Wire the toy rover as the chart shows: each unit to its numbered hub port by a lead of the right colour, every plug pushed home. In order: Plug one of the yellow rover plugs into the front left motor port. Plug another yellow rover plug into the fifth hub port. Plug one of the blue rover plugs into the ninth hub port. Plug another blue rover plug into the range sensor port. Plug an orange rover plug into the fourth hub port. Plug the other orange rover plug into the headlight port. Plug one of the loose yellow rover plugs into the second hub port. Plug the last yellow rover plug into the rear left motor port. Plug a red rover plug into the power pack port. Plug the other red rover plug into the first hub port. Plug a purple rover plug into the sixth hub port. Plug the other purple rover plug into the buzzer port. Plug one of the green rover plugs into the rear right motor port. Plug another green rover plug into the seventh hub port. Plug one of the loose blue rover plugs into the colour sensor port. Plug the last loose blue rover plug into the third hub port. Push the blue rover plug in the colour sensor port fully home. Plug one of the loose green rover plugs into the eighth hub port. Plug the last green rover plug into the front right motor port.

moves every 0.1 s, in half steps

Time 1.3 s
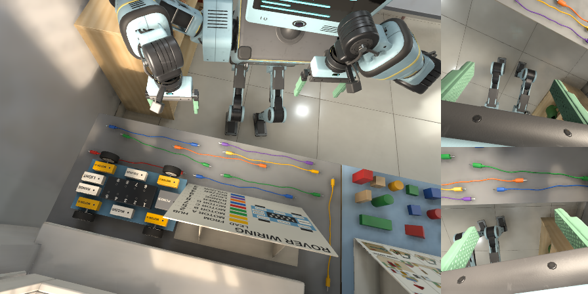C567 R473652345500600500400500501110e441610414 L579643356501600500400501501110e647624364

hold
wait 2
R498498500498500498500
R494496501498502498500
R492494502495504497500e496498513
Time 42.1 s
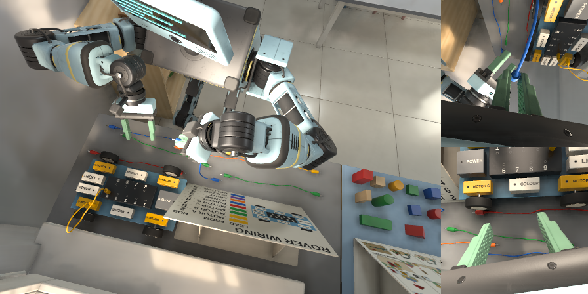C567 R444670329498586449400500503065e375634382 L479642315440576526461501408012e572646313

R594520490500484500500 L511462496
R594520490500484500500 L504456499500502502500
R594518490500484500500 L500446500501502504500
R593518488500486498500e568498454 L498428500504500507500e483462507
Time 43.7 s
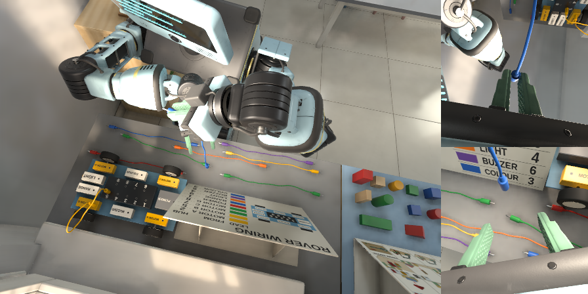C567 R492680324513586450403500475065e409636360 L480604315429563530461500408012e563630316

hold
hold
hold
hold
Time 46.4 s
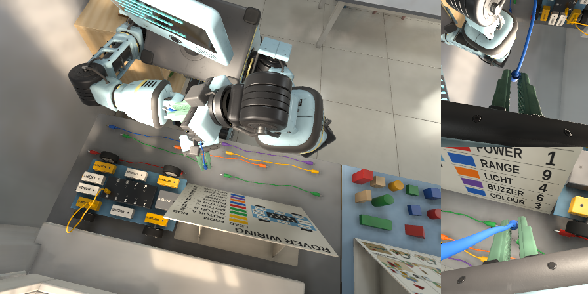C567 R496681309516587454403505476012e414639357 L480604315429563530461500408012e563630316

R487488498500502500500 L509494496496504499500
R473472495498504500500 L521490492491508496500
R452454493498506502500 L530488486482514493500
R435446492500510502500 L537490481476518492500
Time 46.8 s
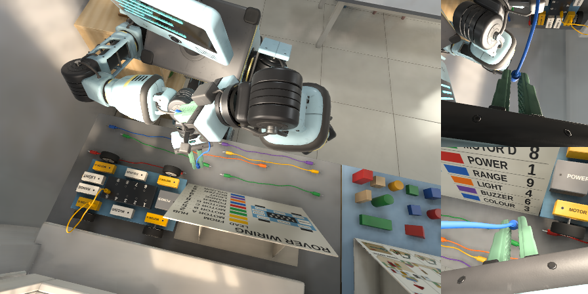C567 R488673307513587452402504479012e410637359 L485602312433568530454493412012e562627317

R418460488500512502500e450482524 L534504477476520491500
R409482485498510502500e436492529 L526520475474520491500
R401494485498510502500e434502529 L515534473474520491500
R397498484498512502500e435508531 L507542472473520489500
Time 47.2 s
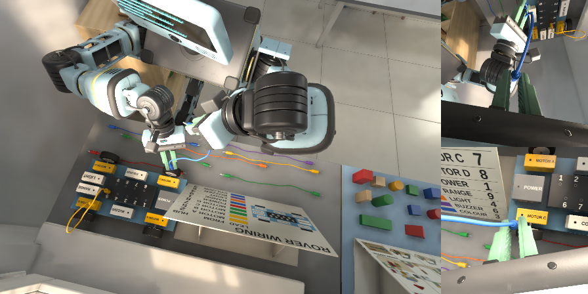C567 R467669304508587451401503488012e397635365 L490607306442578525440480423012e561626318

R397500484498512502500e437512533 L483542477473520489500
R397500486498510502500e441512534 L460538481474520491500
R398500487500510502500e448508535 L438536486476520491500
R400498487500512502500e452506536 L424534488474520491500
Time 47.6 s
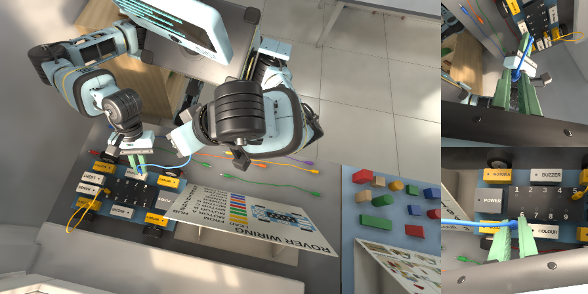C567 R445669301503586450400501496012e384637373 L480616302452586517427472438012e554626317

R399498485498512502500 L421538493474520491500
R399498485498512502500 L422540497474520491500
R401500485498512502500 L422544499474520491500
R399500483498510502500 L426546498474520491500e449500508
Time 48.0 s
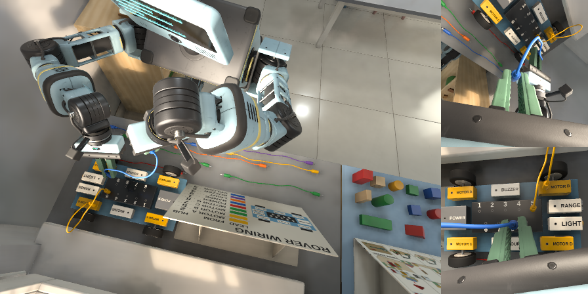C567 R422669297497586449400500505012e374640380 L463625301461592506416467457012e540625318

R401504485498510502500e468508533 L430548497474520491500e455502509
R407510486498510502500e473508530 L436550494474520491500e454508507
R431526483498510502500 L446558482474520491500e464516503
R458550482498508500500 L458566472474520493500e479522496
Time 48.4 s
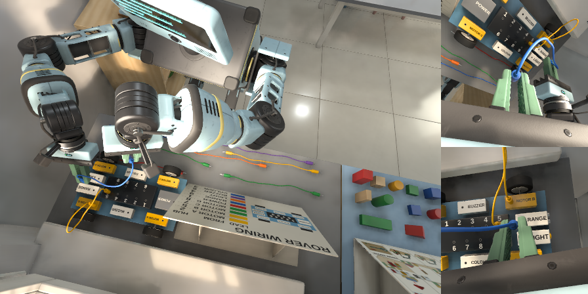C567 R406672294493585448401499511012e369643385 L451635299467594495409467475012e530627320

R482562483 L476574470474520493500
R494560491 L491574477476518492500
R499544496 L502556487482514493500
R500524500 L504536497489508496500
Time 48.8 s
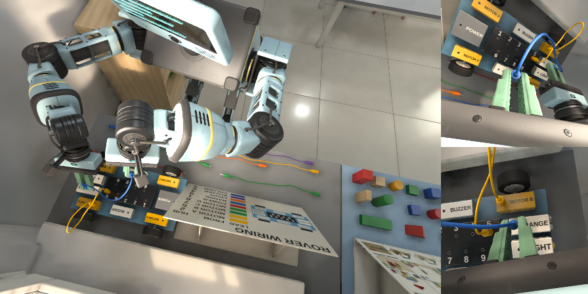C567 R403685292492585448401499513012e367649385 L448651294471594482405470494012e531634317

R500510502 L502518502496504499500
R500502500
hold
hold
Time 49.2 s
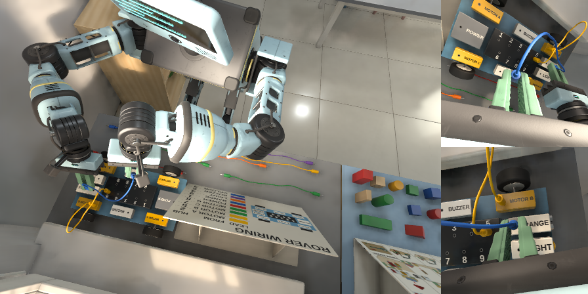C567 R403686292492585448401499513012e367650385 L448653294471594481405470495012e532635316

R502506500
R502512498
R500514498
R500516500
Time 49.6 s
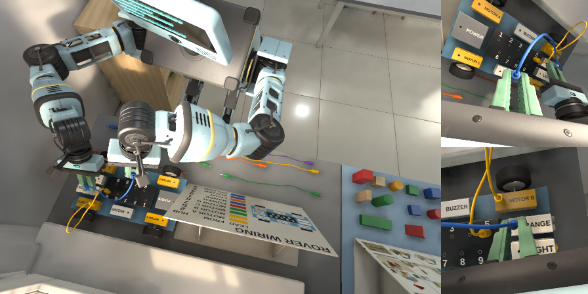C567 R403687291492585448401499513012e367651385 L448653294471594481405470495012e532635316

R500520500
R500526500
R498536500e500510498
R498544498e500512498
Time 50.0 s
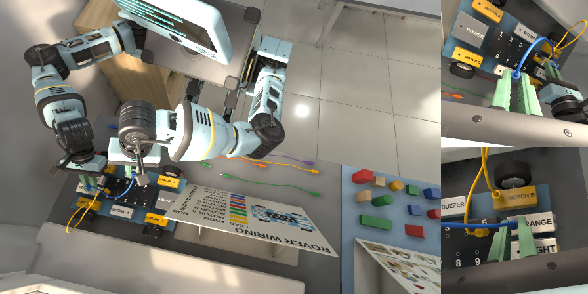C567 R403690292492584447401499513012e366652386 L448652295471594481405470495012e532635316

R499532496e502508498 L499502496
R500520498
hold
hold
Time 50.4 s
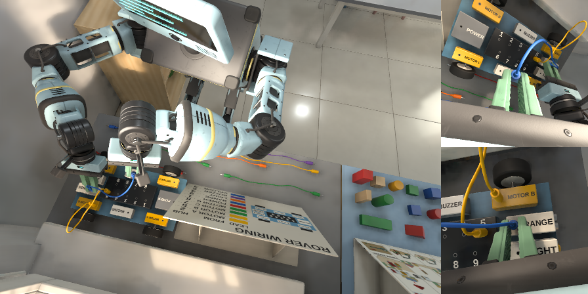C567 R403692292492584447401499513012e366652386 L448653294471594481405470495012e532635316

hold
R500512498
R500506498504500501514
R500504498502500502507
R500504498502500500500
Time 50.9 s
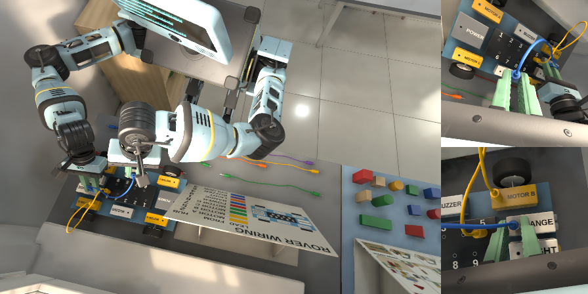C567 R403692292492585448401498513018e367652385 L448653294471594481405470495012e532635316

hold
R500498500
R501488504
R502474512
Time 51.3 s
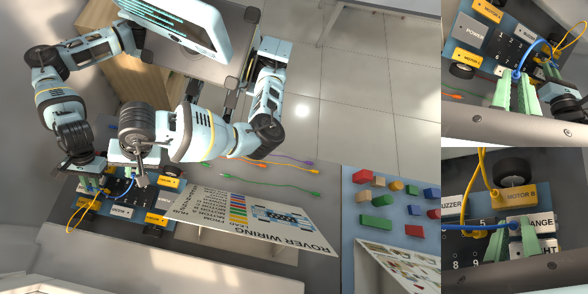C567 R403691292492585448401499513019e367652385 L448653294471594481405470495012e532635316

R504450522
R504430532500500500540
R500422543500500500540e489460527
R494426554500500500538 L498502500
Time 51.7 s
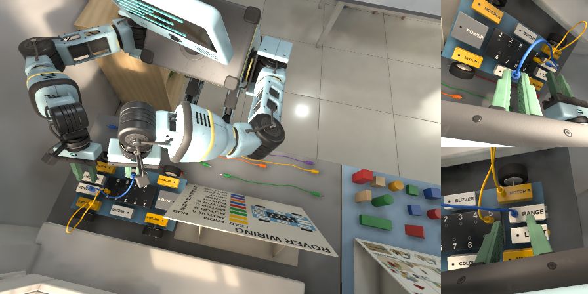C567 R404677299492585448401498513041e365646389 L448653294471594481405470495012e532635316

R483442571 L492506502495504497500
R471460583 L483510505489508496500
R463470593 L467520509480514494500
R462472595 L455530511474520491500
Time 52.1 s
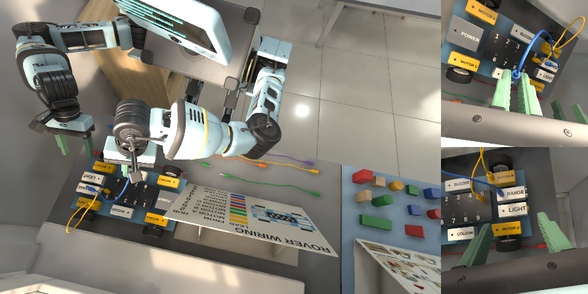C567 R398667316492585448401498513065e358643404 L444655295473593475404473504012e529635317

R464476595e472500585 L451534512473522489500
R468478588e477500582 L451532512474522491500
R478484563 L451530512472522491500
R485492538 L451532512471522489500e464500515
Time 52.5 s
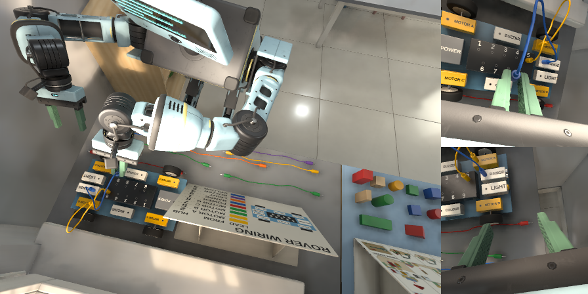C567 R392662334492585447401498513065e352644420 L433662298475588461404484525012e521636319

R493498516 L451534510471522489500e465498517
R499500504 L453536507472522491500
L463546499476518492500
L476554492482514493500
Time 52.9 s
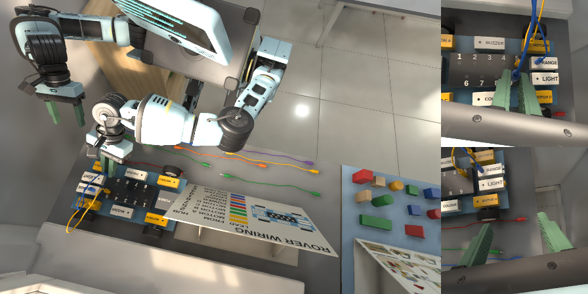C567 R391662336492585448401499513065e352644422 L423671299474581447409498541012e514638322

L488564490491510498500
L496564493496504499500
L499546496
L498526500
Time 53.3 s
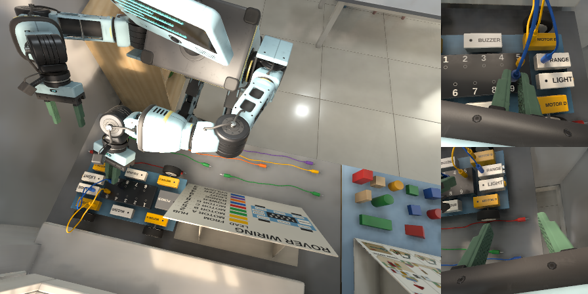C567 R391662336492585448401498513065e352644422 L421683297473579444411502545012e513645320

L500512500
hold
hold
hold
L502504500e502498500
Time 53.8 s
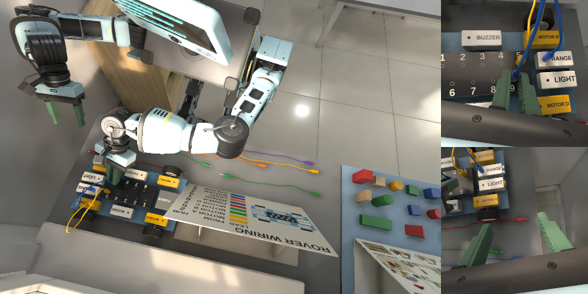C567 R391662336492585448401498513065e352644422 L421685297473579444411502545012e513646320

L502510500e504498499
L500514500
L500516500
L500520500
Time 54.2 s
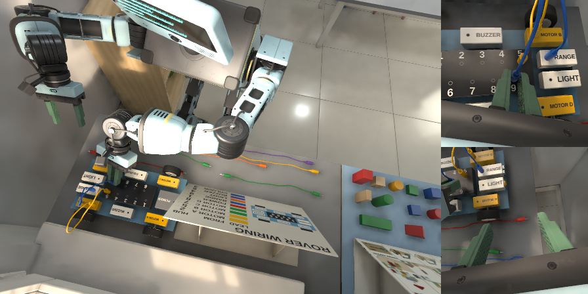C567 R391662336492585448401498513065e352644422 L422688297473579444411502545012e513646320

L500524500
L500528500
L500528500502500500500
L502526500
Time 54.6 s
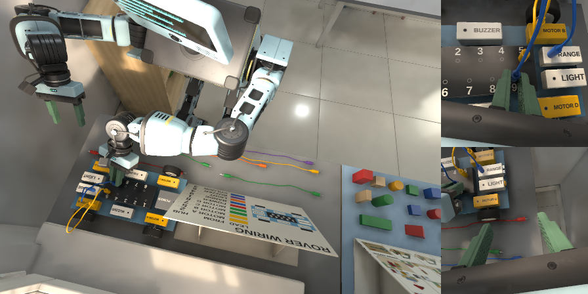C567 R391661337492585448401498513065e352644422 L422691297473578444411501545012e513648320

hold
hold
hold
L502512500
L502506500504500497514
